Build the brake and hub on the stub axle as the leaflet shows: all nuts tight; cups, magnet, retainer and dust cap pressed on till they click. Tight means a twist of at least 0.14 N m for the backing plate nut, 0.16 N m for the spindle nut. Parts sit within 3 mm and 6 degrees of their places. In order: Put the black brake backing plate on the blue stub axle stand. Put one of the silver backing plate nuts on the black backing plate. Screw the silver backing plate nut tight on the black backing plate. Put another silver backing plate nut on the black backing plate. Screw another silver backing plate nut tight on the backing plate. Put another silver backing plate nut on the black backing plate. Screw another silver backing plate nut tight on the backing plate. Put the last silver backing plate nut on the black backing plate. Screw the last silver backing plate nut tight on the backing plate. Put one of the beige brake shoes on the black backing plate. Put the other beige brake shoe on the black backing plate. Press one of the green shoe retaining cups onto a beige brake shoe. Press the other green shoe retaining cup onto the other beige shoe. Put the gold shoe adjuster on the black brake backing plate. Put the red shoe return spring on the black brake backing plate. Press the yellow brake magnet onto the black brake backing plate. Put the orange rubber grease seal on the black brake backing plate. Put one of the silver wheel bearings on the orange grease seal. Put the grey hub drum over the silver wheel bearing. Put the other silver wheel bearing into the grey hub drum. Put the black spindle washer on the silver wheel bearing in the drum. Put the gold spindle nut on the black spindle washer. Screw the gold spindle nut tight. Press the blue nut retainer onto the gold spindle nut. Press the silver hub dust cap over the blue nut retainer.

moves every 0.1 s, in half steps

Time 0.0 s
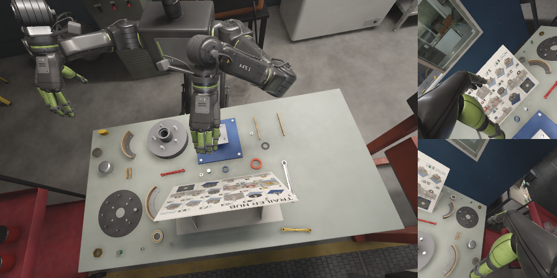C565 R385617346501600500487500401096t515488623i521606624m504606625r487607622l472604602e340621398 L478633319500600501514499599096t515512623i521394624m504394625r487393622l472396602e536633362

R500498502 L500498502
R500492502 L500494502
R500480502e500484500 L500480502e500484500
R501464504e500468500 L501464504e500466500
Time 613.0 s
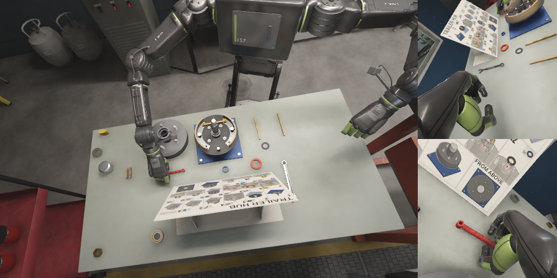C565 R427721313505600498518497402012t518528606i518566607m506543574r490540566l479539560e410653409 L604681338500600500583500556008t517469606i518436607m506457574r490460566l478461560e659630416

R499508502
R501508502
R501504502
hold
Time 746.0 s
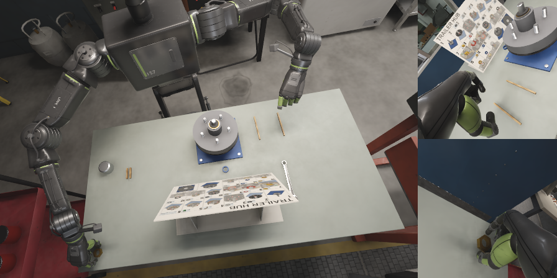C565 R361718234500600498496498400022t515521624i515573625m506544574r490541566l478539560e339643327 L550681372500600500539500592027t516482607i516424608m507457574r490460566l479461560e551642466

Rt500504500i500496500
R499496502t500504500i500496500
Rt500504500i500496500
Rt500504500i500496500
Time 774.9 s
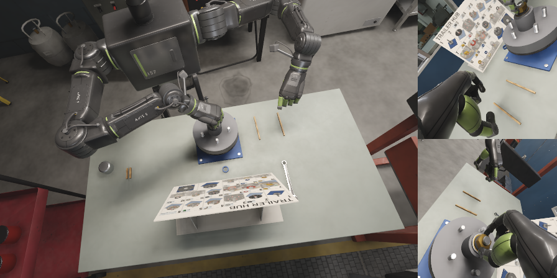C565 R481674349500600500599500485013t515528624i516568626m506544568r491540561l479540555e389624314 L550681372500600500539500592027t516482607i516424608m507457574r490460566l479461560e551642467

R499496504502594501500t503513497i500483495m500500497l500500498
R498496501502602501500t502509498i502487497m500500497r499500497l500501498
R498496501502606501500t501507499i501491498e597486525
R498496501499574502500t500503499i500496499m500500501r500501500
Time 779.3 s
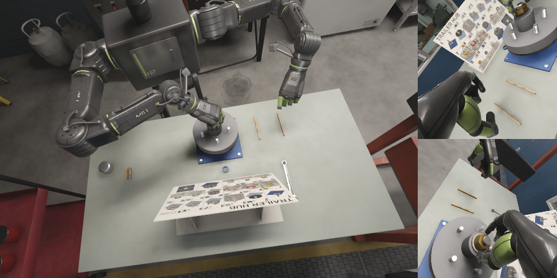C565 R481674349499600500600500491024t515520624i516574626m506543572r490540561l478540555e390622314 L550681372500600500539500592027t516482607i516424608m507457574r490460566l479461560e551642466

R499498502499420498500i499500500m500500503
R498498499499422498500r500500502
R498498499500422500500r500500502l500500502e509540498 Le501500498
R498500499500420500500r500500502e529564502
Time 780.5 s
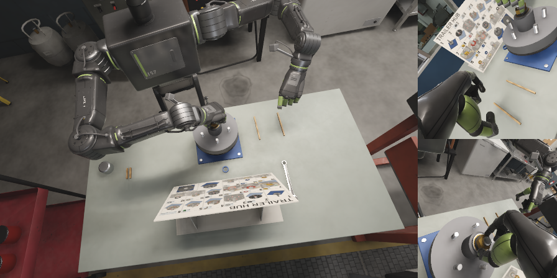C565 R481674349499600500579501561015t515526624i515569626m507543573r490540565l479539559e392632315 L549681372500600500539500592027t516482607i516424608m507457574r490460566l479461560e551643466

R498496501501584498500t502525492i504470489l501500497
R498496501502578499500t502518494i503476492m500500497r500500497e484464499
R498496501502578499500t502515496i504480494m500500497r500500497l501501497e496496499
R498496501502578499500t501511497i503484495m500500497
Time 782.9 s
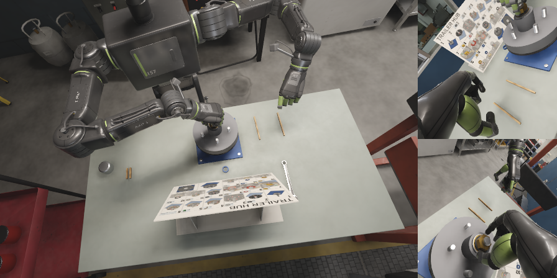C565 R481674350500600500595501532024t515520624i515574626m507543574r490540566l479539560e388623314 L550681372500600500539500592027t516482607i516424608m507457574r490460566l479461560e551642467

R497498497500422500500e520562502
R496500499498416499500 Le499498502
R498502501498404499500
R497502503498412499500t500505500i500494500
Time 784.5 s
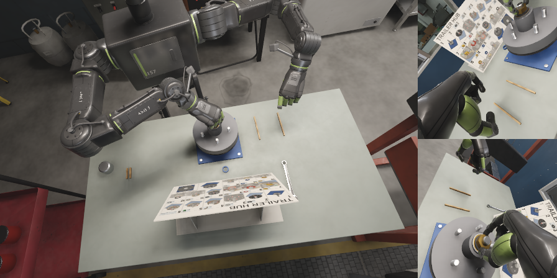C565 R481675349500600501592501461013t515527624i517568626m507544566r490540559l479540554e392624315 L550681372500600500539500592027t516482607i516424608m507457574r490460566l479461560e551642467

R498496501502606501500t505513497i499482495m500500497r500501498l500501498
R498498501500596500500t502509498i501489497m500500499
R498498501499554502500t498503500i501498500m500500501r500500501l500500501
R495496503499504502500t497500499i501502500m500500502e508490502
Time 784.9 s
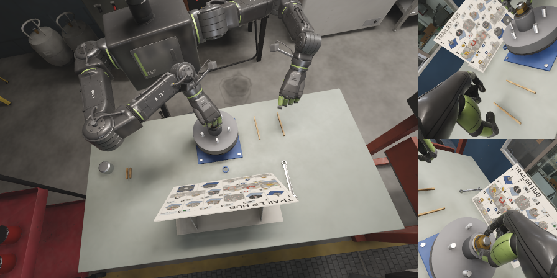C565 R481674349500600500560500420015t516525625i516568626m507543565r490541558l478540553e407624318 L550681372500600500539500592027t516482607i516424608m507457574r490460566l479461560e551642466

R496498501498450499500t499498499i502504500e456492487
R496498501498414499500t499493500i501506500m500500502r500500501l500499501
R496498501498400499500t500493500i499505500m500500504r500499504l500500502
R498498501498402499500t500496501i498502500m500500506l500500503e433498488
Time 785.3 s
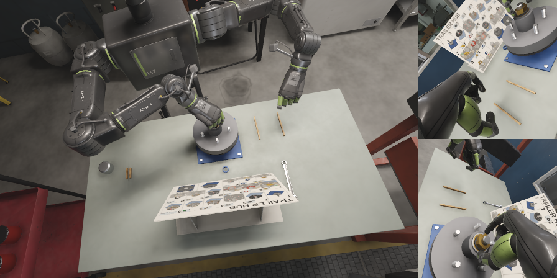C565 R481675349499600500595501469024t514519624i517574626m507543569r490540561l478540555e394624315 L549681372500600500539500592027t516482607i516424608m507457574r490460566l479461560e551642466

R499498502498408499500r500500504l501500503
R499496502499416498500i499500500m499500504r500501503l500500503
R499498502499420498500r500500502l500500502
R498498499499420498500r500500502l500500502
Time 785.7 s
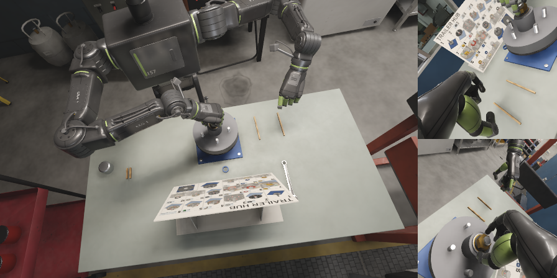C565 R481674349499600499595501530024t515519625i516574626m506543574r490540565l478540558e388624314 L550681372500600500539500592027t516482607i516424608m507457574r490460566l479461560e551642467

R498498499501420498500e518556501
R498500499500416500500
R498502501498406499500
R497500503498410499500t500506500i499494500
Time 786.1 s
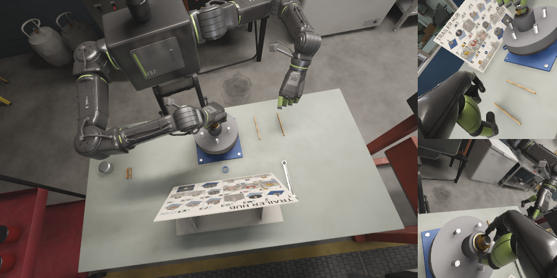C565 R481675349500600500557500582024t515519625i516574626m506543574r490540566l478539559e395634315 L550681372500600500539500592027t516482607i516424608m507457574r490460566l479461560e551642467

R497498503500444500500
R497496503500492500500t501506500i500494500
R496498501498548499500t501507498i501492498
R496498499500586500500t502518495i503482495m500500498r500500498l501500498e443470487
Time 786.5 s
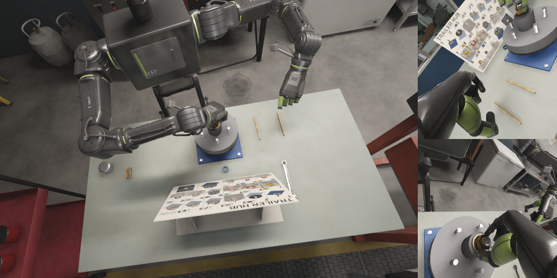C565 R481675350499600499564501577015t515525624i515569626m506543574r490540566l478539559e397635316 L550681372500600500539500592027t516482607i516424608m507457574r490460566l479461560e551642467

R496496501502592499500t503527491i504474490m500500497r500500497
R498494501502584499500i504473491l501500497e462448495 Le501500498
R497494503501580498500i503473490m500500497r500500497
R497494503501580498500i502473490m501500497r500500497l501500498e496478501
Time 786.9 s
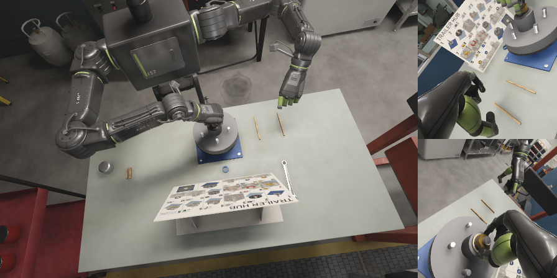C565 R481675349499600500597501525013t514527624i517568625m506543570r490540562l479539556e388625314 L550681372500600500539500592027t516482607i516424608m507457574r490460566l479461560e551642466

R497494503502580499500t504523492i501475491m501500497r500500497l500500498
R498494501502584499500t504521493i503477492m500500497r500500497l500500498e530498505
R498494501500592500500t503518495i503479494m500500497l500500498 Le500496500
R498494501500600500500t501515496i503482495m500500497r500501497l500501498
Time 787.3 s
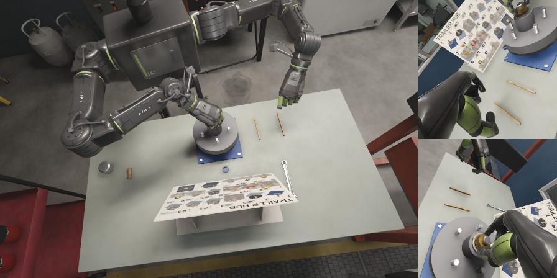C565 R481675349499600500592501461013t516528624i515569625m507543566r491540559l479540553e392624315 L550681372500600500539500592027t516482607i516424608m507457574r490460566l479461560e551643466

R499496502500606500500t501514496i502483495m500500497l500501498
R498496501500596500500t500509498i501489497m500500499r500500499l500500499
R498496501500554500500t500503500i500498500m500500501r500499501l500499501
Rt500499500i500502500m500500502
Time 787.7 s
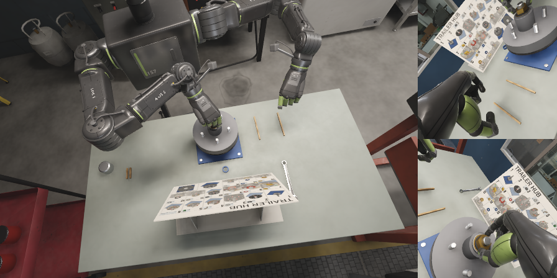C565 R481675349500600500559500419015t515526624i515569626m507543565r491540558l478540553e407623318 L550681372500600500539500592027t516482607i516424608m507457574r490460566l479461560e551642466

Rt501498500i501504500r500500501
Rt501494500i500506500m500500502r500500501l500500501
Rt500494500i500505500m500500504r500500502l500500503
Ri500502500m500500506r499501505
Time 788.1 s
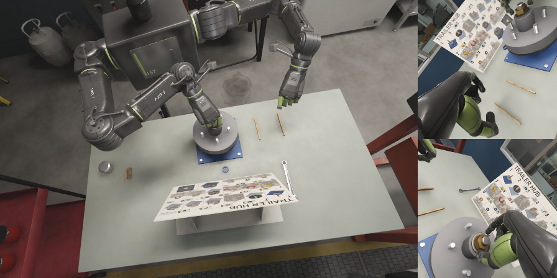C565 R481674349500600500559500419024t516520624i515575626m507543569r491540560l478539555e407623318 L550681372500600500539500592027t516482607i516424608m507457574r490460566l479461560e551642466

R499498504500486500500t499498500i500499500m500500506l500500503
R497498503498448499500l500500503
R496498501498416499500r500500502
R494498500498402499500r500500502e420504482
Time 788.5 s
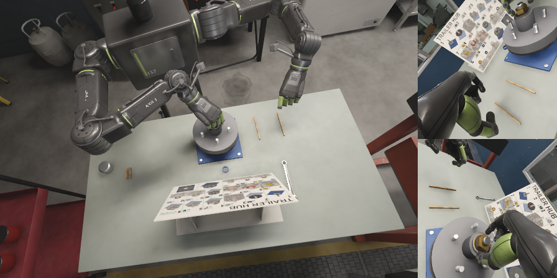C565 R481675349499600500587501452024t515519624i515574626m507543573r490540564l478539558e399624316 L550681372500600500539500592027t516482607i516424608m507457574r490460566l479461560e551642466

R496498501499402498500m500500501r500500502l501500501e434488490
R498498501499408498500
R499496502499416498500
R500496500499420498500
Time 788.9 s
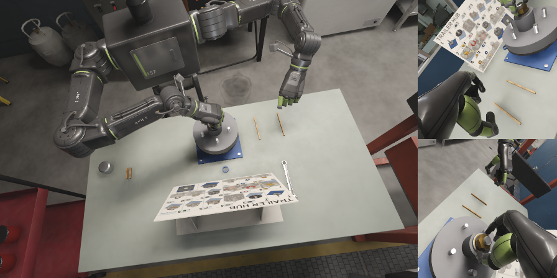C565 R481675349499600499599501516024t515519624i515574626m507543574r490540566l479539559e388623314 L550681372500600500539500592027t516482607i516424608m507457574r490460566l479461560e551643466

R498498499499420498500
R498498499501420498500e518558501
R496500499500416500500
R496502501498406499500
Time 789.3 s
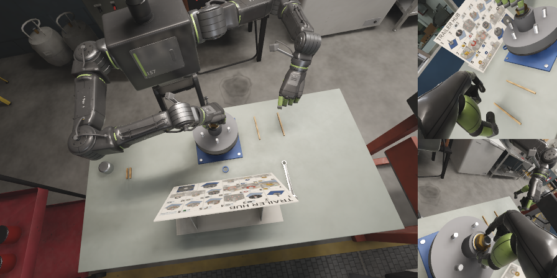C565 R481675349499600500571500571024t515519624i515574626m507543574r490540566l479539559e391632314 L550681372500600500539500592027t516482607i516424608m507457574r490460566l479461560e551642466

R497500503498410499500t500505500i500494500
R499498504498444499500
R497498503498490499500t500505500i500494500
R496498501500548500500t500504500i500499500
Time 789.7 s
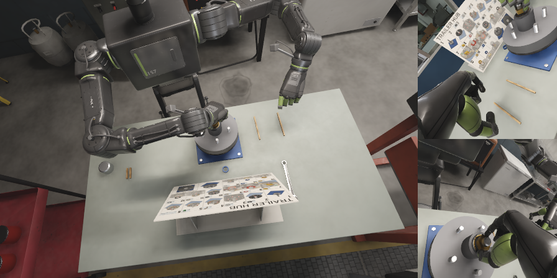C565 R481675350500600500549500587017t514523625i515569626m507543574r490540566l479539559e399636316 L550681372500600500539500592027t516482607i516424608m507457574r490460566l479461560e551642467

R494496498500586500500t501509498i501490497m500500499e443472487
R496496499501592498500t502521494i503477493m500500497r500500497l500500498e443454489
R498496501502586499500t503527490i505468487 Le501498498
R499494502502582499500t503524492i505470489m500500497r500500497l501500497
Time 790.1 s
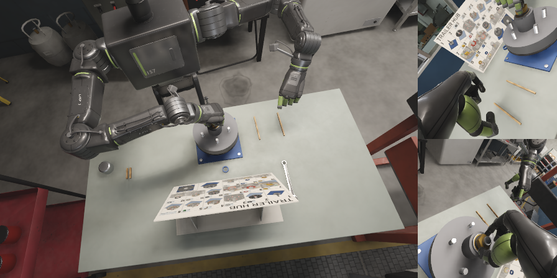C565 R481675349499600500592501539012t515528624i515568625m507543572r490540563l479539557e389628314 L550681372500600500539500592027t516482607i516424608m507457574r490460566l479461560e551641467

R498496501502580499500t503523493i505472490m500500497r500500497e496478501
R497494503501580498500t503522493m500500497l501501498e508492500 Le500500500
R496496505500584500500i498474490m500500497r500500497l500500498
R497496503502590501500t507522493i497475491m500500497l500500498
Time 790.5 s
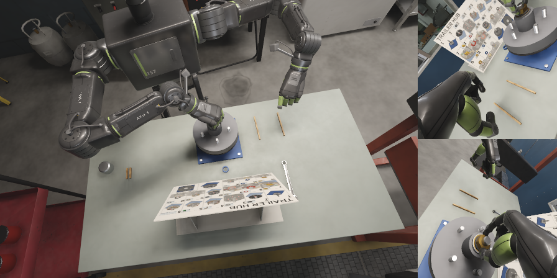C565 R481675349499600500598501478013t513527624i516567625m507543568r490540560l479540555e390625314 L550681372500600500539500592027t516482607i516424608m507457574r490460566l479461560e551642467

R498498501502598501500t508520494i499477492m500500497r500501497l500500498
R496498501500606500500t504517495i503480494m500500497l500501498
R495498503500596500500t501510497i502488497m500500499r500500499l500500499e591486525
R497498503500554500500t498503499i500497499m500500501r500499501l500500501
